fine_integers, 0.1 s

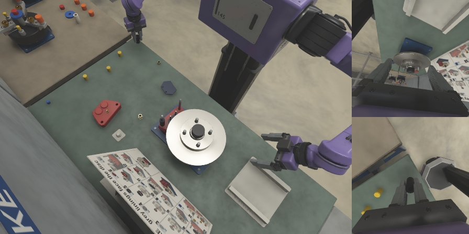R 243 -443 53, 0 0 -100, -94 33 0, 22. L 354 351 199, 16 -62 -77, 97 25 0, 94. Base. Camera 735 280 888, -34 -28 -90, -71 70 5
24288,-44339,5346,-18127,25659,6,2157,35398,35069,19876,15500,19989,-5599,9395,0,0,0

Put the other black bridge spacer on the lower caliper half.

26305,-42466,8413,-18137,25656,20,1565,35415,35083,19857,15500,19991,-5599,9395,-4,0,-4
